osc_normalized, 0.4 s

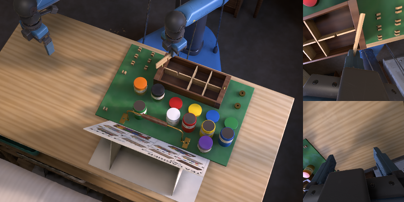R 602 -302 233, 0 0 -100, -20 -98 0, 94. L 340 118 123, -6 -1 -100, -36 -93 3, 3. Base. Camera 1191 489 1614, -38 -21 -90, -48 88 0

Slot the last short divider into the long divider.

[0.000, 0.000, 0.000, 0.000, 0.000, 0.000, -1.00, 0.028, 0.225, -0.071, 0.035, 0.040, 0.643, 1.00, 0.000, 0.000, 0.000]
